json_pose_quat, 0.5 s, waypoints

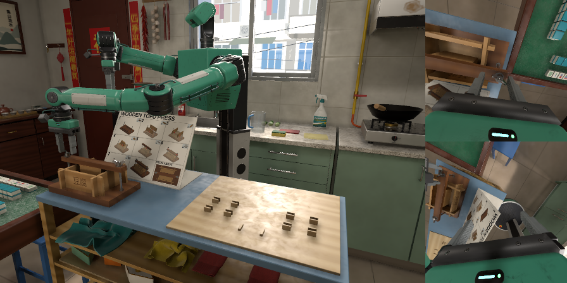R 536 -60 371, 0 -1 -100, -34 -94 0, 110. L 759 109 152, 0 0 -100, 59 -81 0, 52. Base. Camera 826 1279 476, -51 -82 -27, -85 53 0
{"right": {"position": [0.536, -0.060, 0.371], "rotation": [0.003, 0.985, -0.175, 0.002], "gripper": 0.110}, "left": {"position": [0.759, 0.109, 0.152], "rotation": [0.001, -0.951, -0.310, 0.000], "gripper": 0.052}, "base": [0.000, 0.000, 0.000]}

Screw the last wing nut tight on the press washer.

{"right": {"position": [0.537, -0.060, 0.371]}, "left": {"position": [0.763, 0.101, 0.147], "rotation": [0.003, -0.951, -0.310, 0.001]}}
